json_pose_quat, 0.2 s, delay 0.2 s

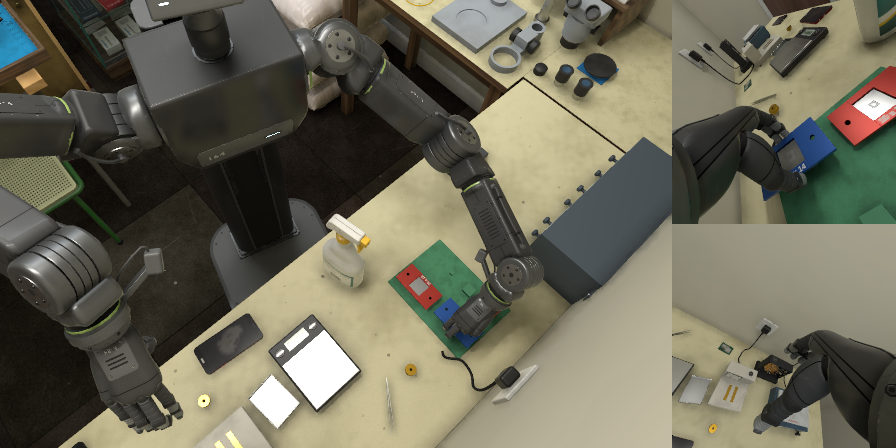R 514 -241 1283, 0 0 -100, 100 0 0, 81, tips 13 -10 103, 18 89 104, 3 89 105, -11 90 102, -24 88 86. L 574 278 868, 0 0 -100, -24 97 0, 49, tips 13 -8 105, 20 -69 105, 6 -70 105, -9 -35 47, -18 -35 43. Base. Camera 683 -76 1903, -39 19 -90, 44 90 0
{"right": {"position": [0.514, -0.241, 1.283], "rotation": [0.001, -0.707, -0.707, 0.001], "gripper": 0.081, "thumb": [0.013, -0.010, 0.103], "index": [0.018, 0.089, 0.104], "middle": [0.003, 0.089, 0.105], "ring": [-0.011, 0.090, 0.102], "little": [-0.024, 0.088, 0.086]}, "left": {"position": [0.574, 0.278, 0.868], "rotation": [0.002, 0.120, -0.993, 0.001], "gripper": 0.049, "thumb": [0.013, -0.008, 0.105], "index": [0.020, -0.069, 0.105], "middle": [0.006, -0.070, 0.105], "ring": [-0.009, -0.035, 0.047], "little": [-0.018, -0.035, 0.043]}, "base": [0.000, 0.000, 0.000]}

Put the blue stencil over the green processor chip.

{"right": {"rotation": [0.001, -0.707, -0.707, 0.000]}, "left": {"position": [0.562, 0.284, 0.877], "rotation": [0.001, 0.149, -0.989, -0.002], "gripper": 0.034, "thumb": [0.015, -0.030, 0.102], "index": [0.019, -0.058, 0.104], "middle": [0.005, -0.059, 0.103], "ring": [-0.009, -0.036, 0.047]}}
